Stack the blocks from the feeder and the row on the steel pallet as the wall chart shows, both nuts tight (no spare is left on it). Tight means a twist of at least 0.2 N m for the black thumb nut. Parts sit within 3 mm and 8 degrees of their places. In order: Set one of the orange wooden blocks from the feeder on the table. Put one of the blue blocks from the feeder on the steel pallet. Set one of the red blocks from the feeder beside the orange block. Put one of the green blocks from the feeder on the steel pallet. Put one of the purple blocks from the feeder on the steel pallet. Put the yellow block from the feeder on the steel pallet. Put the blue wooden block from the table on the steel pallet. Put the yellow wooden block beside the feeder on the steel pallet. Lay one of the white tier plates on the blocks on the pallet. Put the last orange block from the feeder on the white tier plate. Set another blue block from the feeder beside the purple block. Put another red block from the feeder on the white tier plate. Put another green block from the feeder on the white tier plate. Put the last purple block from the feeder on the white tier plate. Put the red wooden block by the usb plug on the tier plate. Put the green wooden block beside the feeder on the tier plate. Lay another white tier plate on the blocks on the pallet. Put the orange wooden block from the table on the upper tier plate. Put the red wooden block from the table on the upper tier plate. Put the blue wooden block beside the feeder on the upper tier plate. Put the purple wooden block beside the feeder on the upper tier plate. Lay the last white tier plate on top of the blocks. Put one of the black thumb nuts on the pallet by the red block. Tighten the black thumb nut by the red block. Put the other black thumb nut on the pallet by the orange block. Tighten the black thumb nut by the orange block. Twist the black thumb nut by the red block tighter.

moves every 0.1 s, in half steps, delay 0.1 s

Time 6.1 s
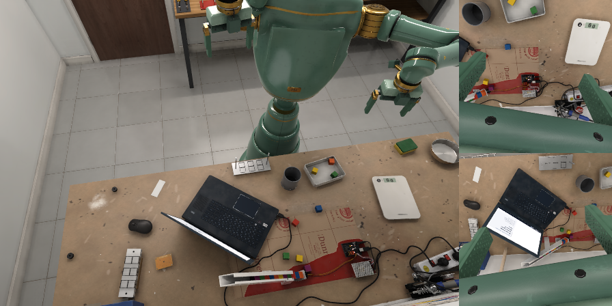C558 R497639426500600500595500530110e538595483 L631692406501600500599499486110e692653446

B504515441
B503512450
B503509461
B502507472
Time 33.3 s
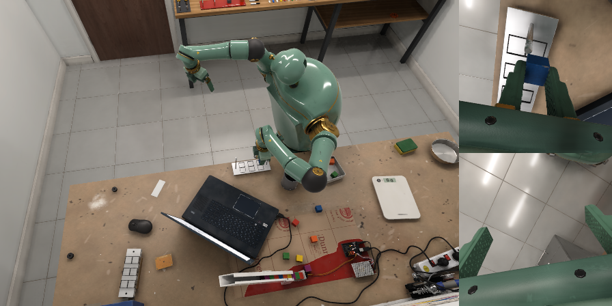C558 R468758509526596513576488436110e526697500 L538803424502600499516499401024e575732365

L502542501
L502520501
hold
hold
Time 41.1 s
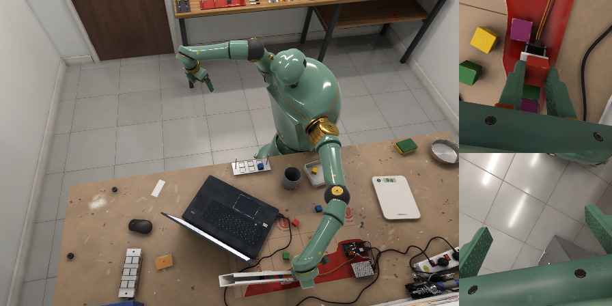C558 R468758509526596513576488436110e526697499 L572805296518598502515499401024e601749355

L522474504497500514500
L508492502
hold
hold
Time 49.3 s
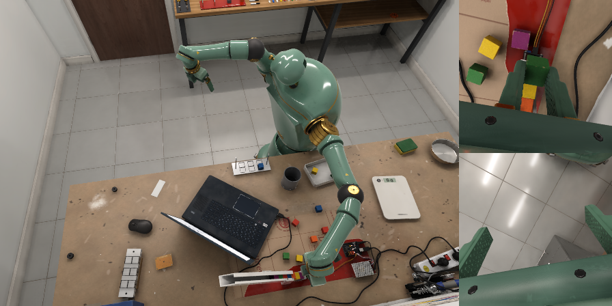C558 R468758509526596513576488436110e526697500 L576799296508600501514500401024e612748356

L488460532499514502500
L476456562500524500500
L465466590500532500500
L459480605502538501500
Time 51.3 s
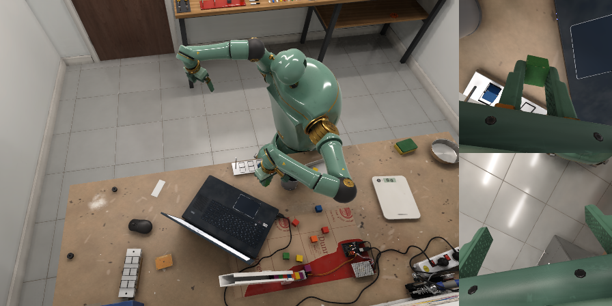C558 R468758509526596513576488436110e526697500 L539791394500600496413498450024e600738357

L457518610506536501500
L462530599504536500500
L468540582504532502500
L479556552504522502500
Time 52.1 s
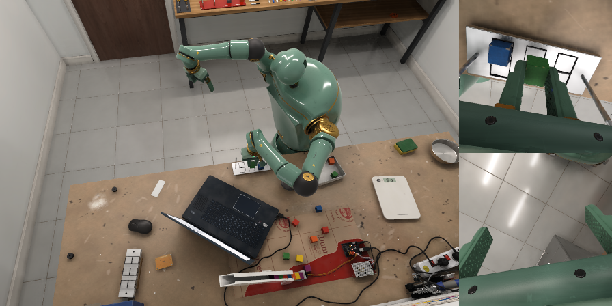C558 R468758509526596513576488436110e526697500 L527808423499600500401499485024e569742365

hold
L502500501
hold
L502500501
L502506501
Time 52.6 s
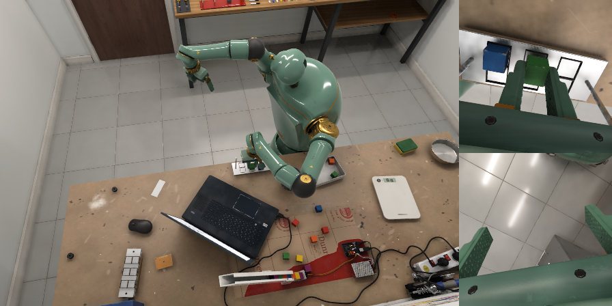C558 R468758509526596513576488436110e526697500 L527811423499600500401499485024e568744365

L504510502500498500500
L504510502
L501508503
L501508503
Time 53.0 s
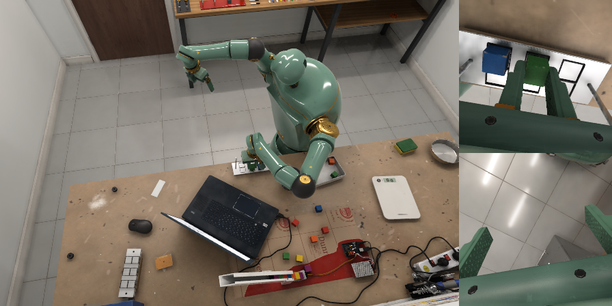C558 R468758509526596513576488436110e526697500 L527813423499600500401499484024e568746365

L499508502
hold
L502502501
hold
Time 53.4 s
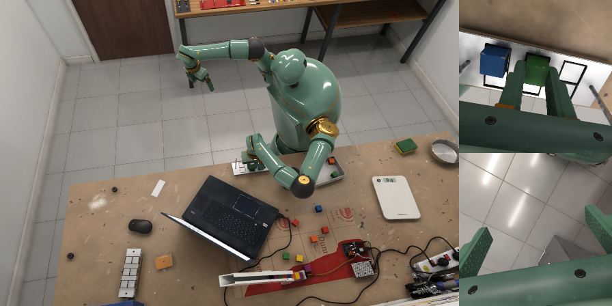C558 R468758509526596513576488436110e526697500 L527814423499600500401499484024e567746365

hold
L502502501500500500515
L502502501500500500507
hold
hold
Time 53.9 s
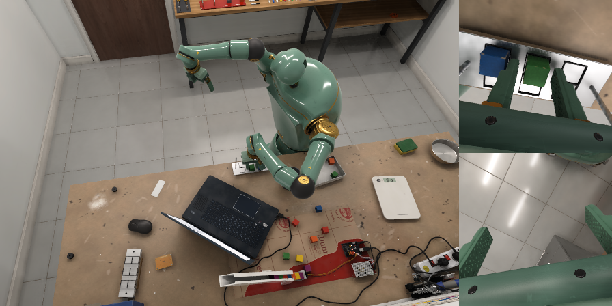C558 R468758509526596513576488436110e526697500 L527815423499600500401499484031e568747365

L500486500
L500462500
L500442500
L504428497500498500500
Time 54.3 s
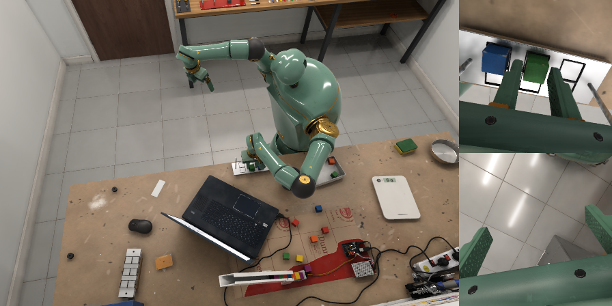C558 R468758509526596513576488436110e526697500 L527811423499600500401499484031e568745365

L512432479504488500500
L525444450510478503500
L537462425513470502515
L546476411514468503500
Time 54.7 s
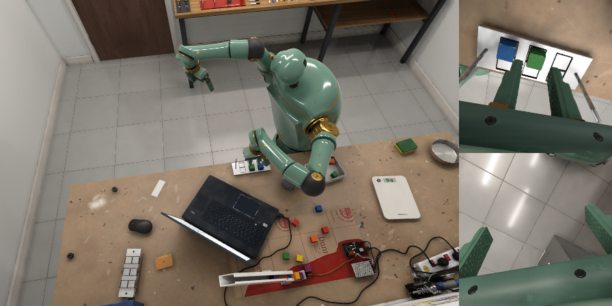C558 R468758509526596512576488436110e525697500 L529798418498600503403498476031e578738362

L549488406513466504500
L547494405513464506500
L546498402513464506500
L544500401513464506500
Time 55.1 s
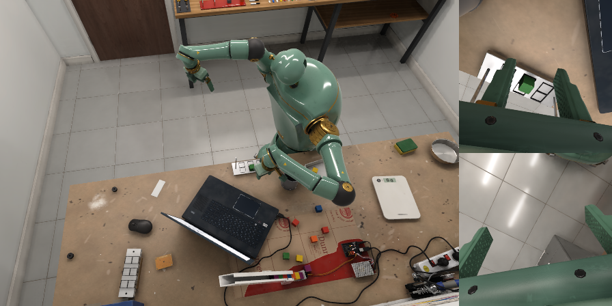C558 R468758509526596512576488436110e525697500 L539794399492599513412499453046e606745356

L543502399510464507500
L542502398510464507500
L543502399509464509500
L544502401508466511500
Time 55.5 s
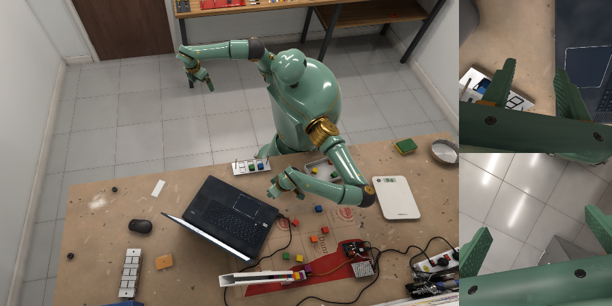C558 R468758509526596512576488436110e525697500 L548794378482597518427499432046e628755359

L546500402508466511500e561532530
L546496402508464511500e548530528
L544496401507464512500e541528525
L545498400505464512500e534520521
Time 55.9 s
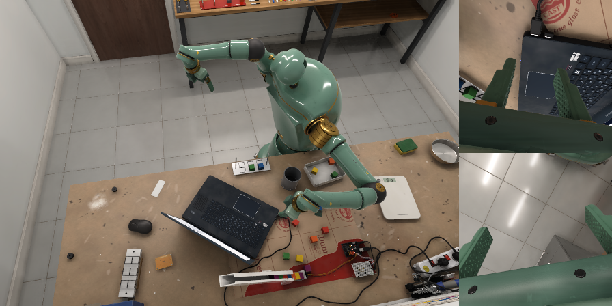C558 R468758509526596513576488436110e526697500 L558794357469593519447500415046e642761365

L548498399505464513500e528520520
L546498398505464513500e520516514
L544500397503464513500e513512511
L543502394503462513500e504508504
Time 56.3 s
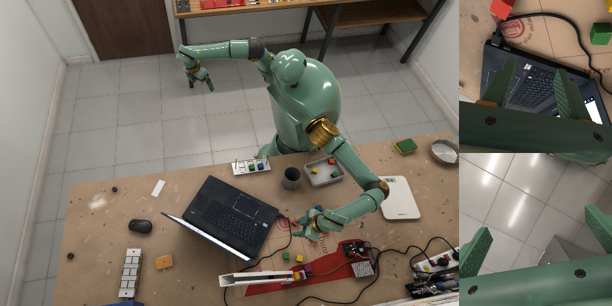C558 R468758509526596513576488436110e526697500 L567793336455588514470500405046e648765369

L542500393500462513500e498506499
L540504393499464515500e495504497
L533512393497466514500e491500496
L523522404498468513500e485496490
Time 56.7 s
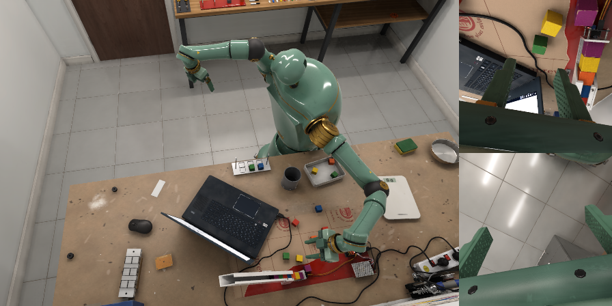C558 R468758509526596513576488436110e526697500 L576794314444583503496500400046e648767369

L506532425497474510500e483498489
L484544452497482505500
L471546477497490501500
L471536490
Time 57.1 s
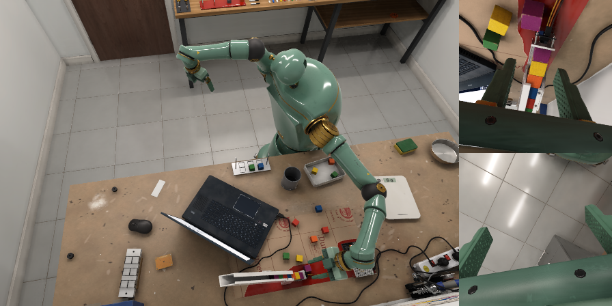C558 R468758509526596513576488436110e526697500 L577800298439579492513500401046e644766366

L479524497
L491510500
L497502501
hold
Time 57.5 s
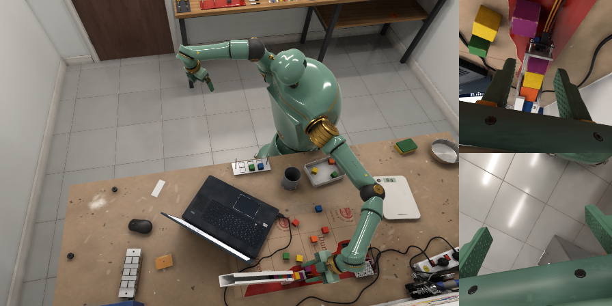C558 R468758509526596513576488436110e526697500 L573806297439579490515500401046e642765365

hold
hold
hold
L499498502
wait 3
L490512497
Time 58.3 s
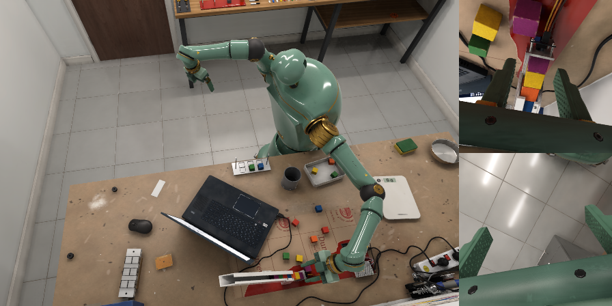C558 R468758509526596513576488436110e526697500 L573806297439579490515499401046e642765365

L479526492
L478528491
L482522496
L492510498499500502500
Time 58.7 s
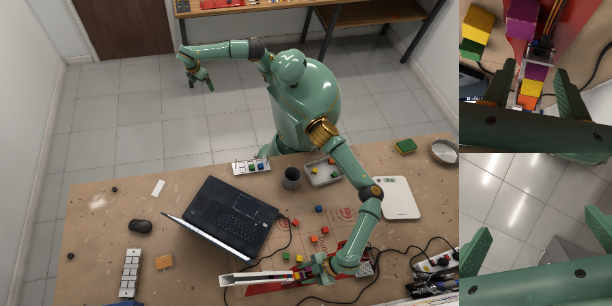C558 R468758509526596513576488436110e526697500 L569810296439579490515500401046e639763363

L498502499
hold
L499498502500500500460
L501498503500500500460
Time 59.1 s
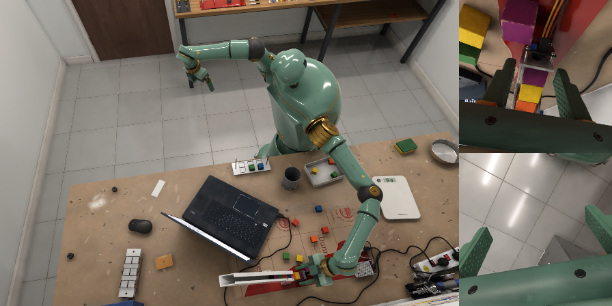C558 R468758509526596513576488436110e526697500 L568812295439578490515499401046e638763363

L502498501500500500460
L502500501500500500490
L502500501500500500490
L502500501500500500490
hold
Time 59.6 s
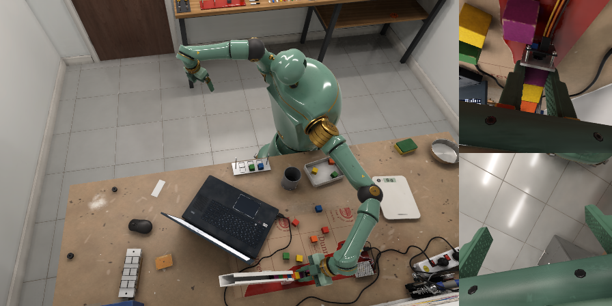C558 R468758509526596513576488436110e526697500 L568812296439578490515499401024e638763363

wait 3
L506492501501500494500
L510486503502500483500
L506486501505500462500
L502490501509500442500
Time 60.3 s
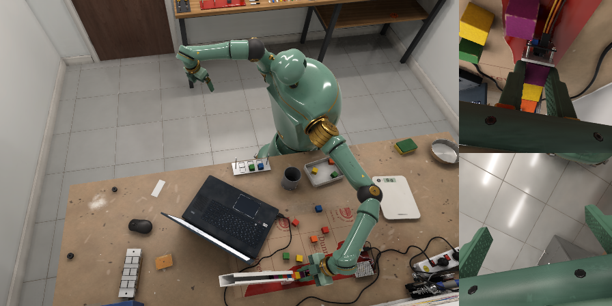C558 R468758509526596513576488436110e526697500 L569810296446583491515499401024e637762363

L501494498510500429500
L501496498510500427500
L503496499509500428500
L504494500509500433500
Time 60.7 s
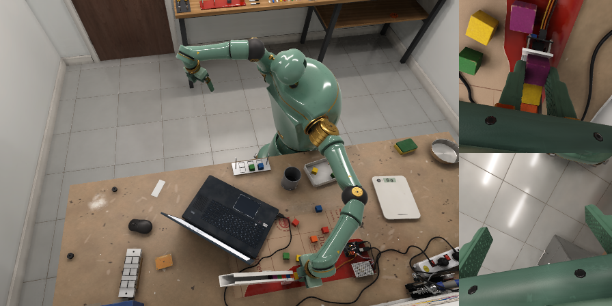C558 R468758509526596513576488436110e526697500 L569809295493600499515500401024e617752356

L513484502505500458500e418500499
L525468503e501496503
L536458504499500511500e564490502
L533456505498500521500
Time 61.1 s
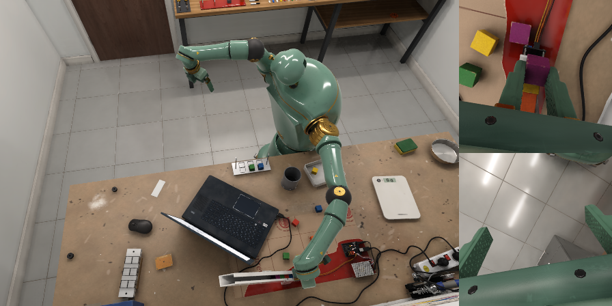C558 R468758509526596513576488436110e526697500 L573804296518598502515499401024e601750355

L521474503498500517500
hold
L499498502
hold
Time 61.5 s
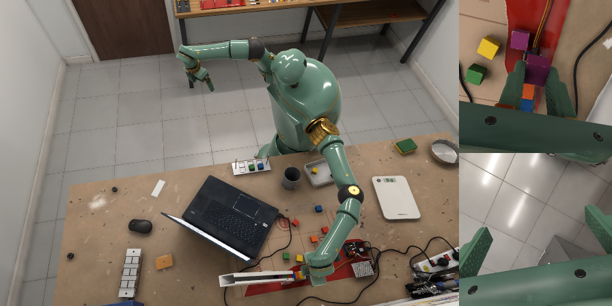C558 R468758509526596513576488436110e526697500 L576800296508600501515499401024e612749356

L501494503500502500500
L496478513500508500500
L489460530499514502500
L480458559499522502500
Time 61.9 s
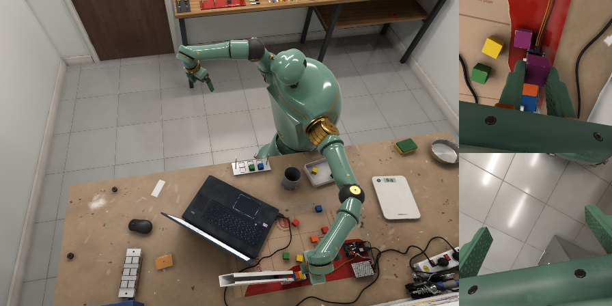C558 R468758509526596513576488436110e526697500 L575797298508600500511499401024e613749356

L471466586502528501500
L467480602502532501500
L466490606504534502500
L464494609504536502500
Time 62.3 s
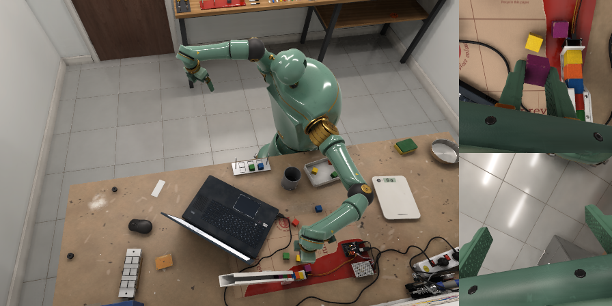C558 R468758509526596513576488436110e526697500 L569791316507600497490498401024e623750357

L460496612504534502500
L458500613504534502500
L458500611504536502500
L459502609504536502500
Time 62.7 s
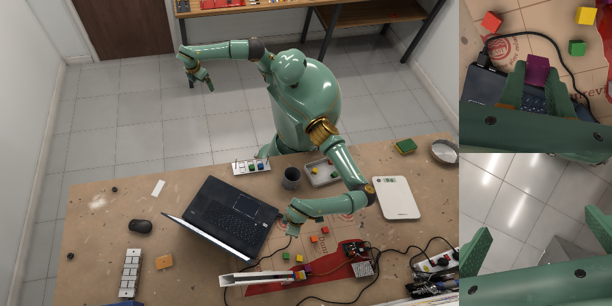C558 R468758509526596513576488436110e526697500 L560791339505600496465498406024e626752358

L457502608504534502500e476482495
L458500607504534502500e469474496
L460500607504534502500e460472496
L462502608504534502500e453474497
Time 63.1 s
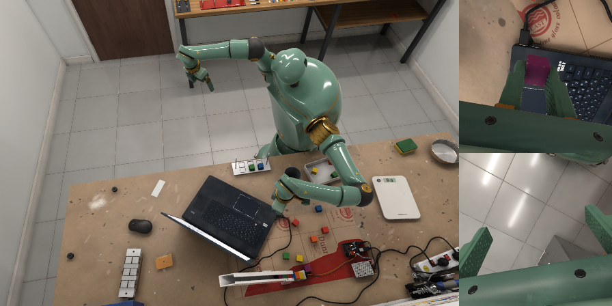C558 R468758509526596513576488436110e526697500 L551791361503600496443498418024e622749357

L465504607502534501500e450468498
L464502609502536501500e436464499
L461498610504536502500
L460500612504534500500
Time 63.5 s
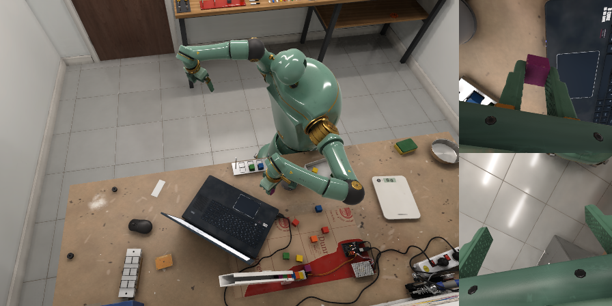C558 R468758509526596513576488436110e526697500 L543791384501600496424498435024e610742357

L460502612504534500500
L460504607504536502500
L462504608505536503500
L461508610505534503500
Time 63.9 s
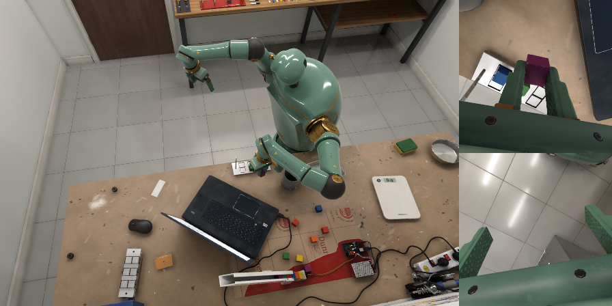C558 R468758509526596513576488436110e526697500 L535792406500600497410499456024e591735359

L461516606504534502500
L465530594504532500500
L473544581504530500500
L487560549504520502500
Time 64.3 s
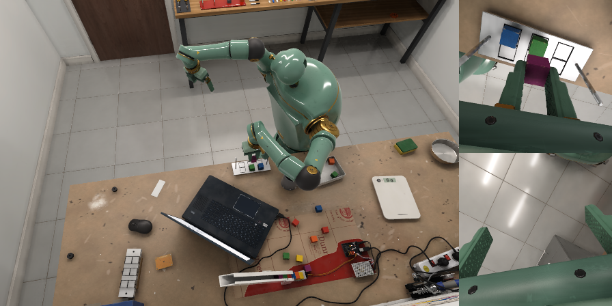C558 R468758509526596513576488436110e526697500 L527796427500600499402500478024e570733367

L498568521
L502560505502502501500
L501544503
L498524504
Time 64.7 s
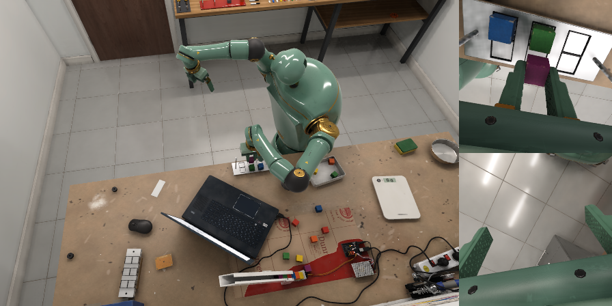C558 R468758509526596513576488436110e526697500 L526809431499600500401499485024e562741369

hold
hold
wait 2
L504504497
L503510495
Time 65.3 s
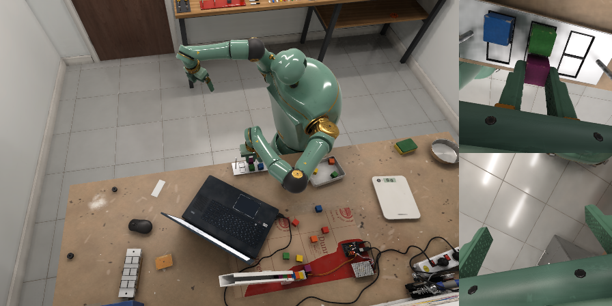C558 R468758509526596513576488436110e526697500 L525811431499600500401499485024e561744369

L502512496
L500510500
L502510501
L502508501
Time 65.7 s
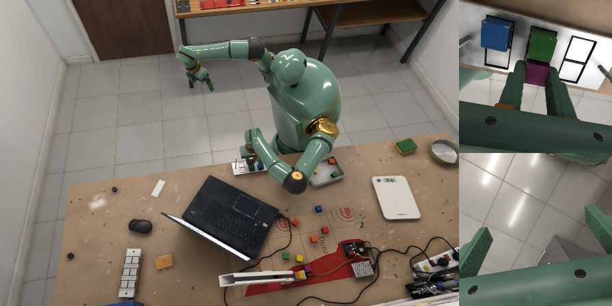C558 R468758509526596513576488436110e526697500 L526814430499600500401499485024e561745369

hold
L500502500
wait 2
L500502500500502500514
L500502500500502500507
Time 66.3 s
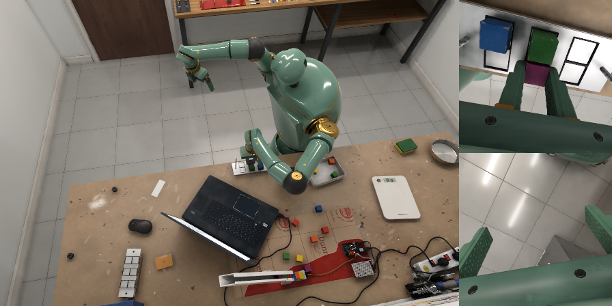C558 R468758509526596513576488436110e526697500 L526815430499600500401499485024e561746369

hold
hold
L502484501
L502460501
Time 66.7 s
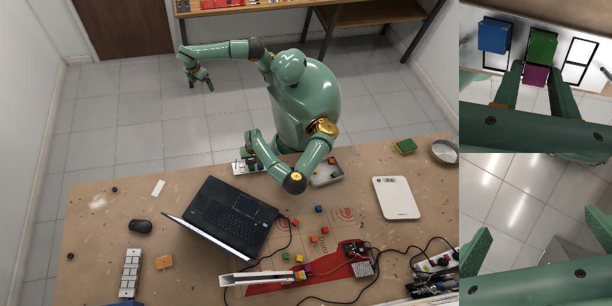C558 R468758509526596513576488436110e526697500 L526815430499600500401499485031e561747369

L501440498499498502500
L503428495502494501500
L512430475506488501500
L528444444510478503500
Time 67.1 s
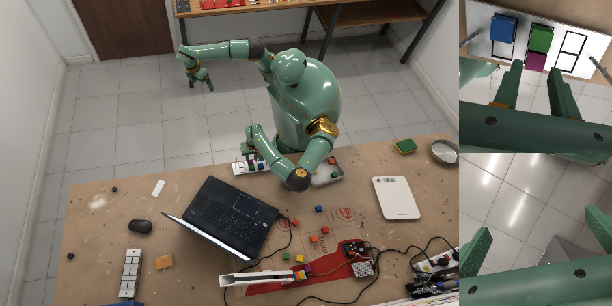C558 R468758509526596513576488436110e526697500 L526804430499600501401499484031e564739368

L540462419513470502515
L546478407513466502500
L547488401513464504500
L548496399513466506500
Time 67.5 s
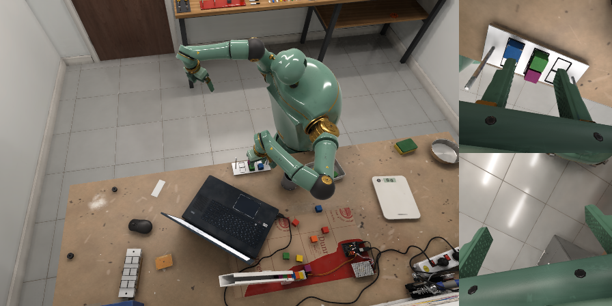C558 R468758509526596512576488436110e525697500 L533795415495600509407499464046e587739359

L550500395513466506500
L546502398513464506500
L544502397510464507500
L546500398510464507500
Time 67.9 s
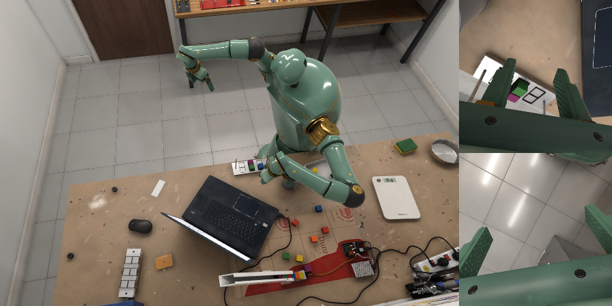C558 R468758509526596512576488436110e525697500 L543794393487598517418499442046e616749356

L546500398509466509500
L545498400509466509500
L544496397508464511500e566534533
L545498395508464511500e554532531
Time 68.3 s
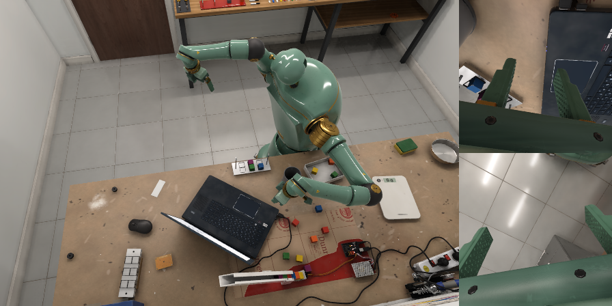C558 R468758509526596512576488436110e525697500 L552794372475595520436499423046e636758362

L544500392507464512500e542528528
L544502392505464512500e535526524
L546504393505464512500
L545504395503464513500
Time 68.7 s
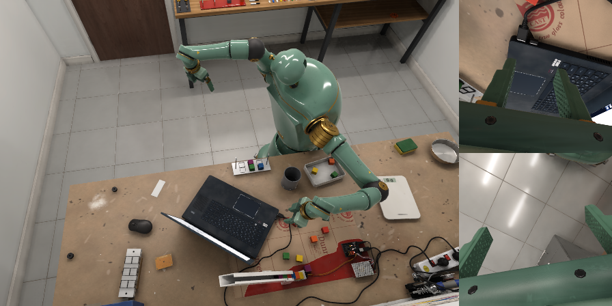C558 R468758509526596512576488436110e526697500 L562793350462591517458500409046e646764368

L544502392503464513500
L545498391503464513500e503508504
L545498386502464514500e499510502
L542502387499464515500e493508496
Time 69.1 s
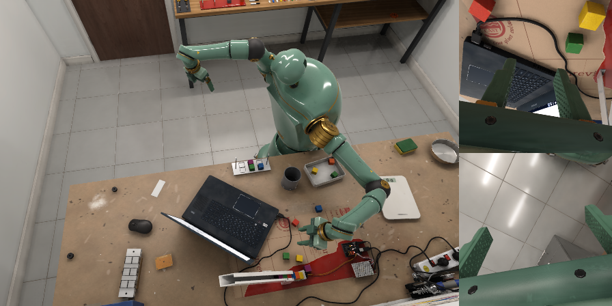C558 R468758509526596513576488436110e526697500 L571794327450586509482500402046e649766370

L536510391498466513500
L526520397498466513500
L508532417497472510500
L485544448497482505500
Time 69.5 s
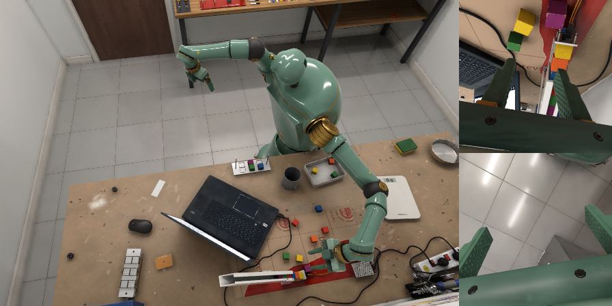C558 R468758509526596513576488436110e526697500 L578796305440580497506501400046e646766368

L470546474496490503500
L471540490
L482528496498498499500
L492514498
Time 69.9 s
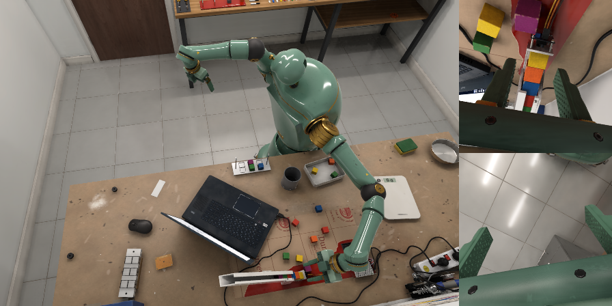C558 R468758509526596513576488436110e526697500 L574805297438578491514500401046e643764366

hold
hold
hold
L490512497
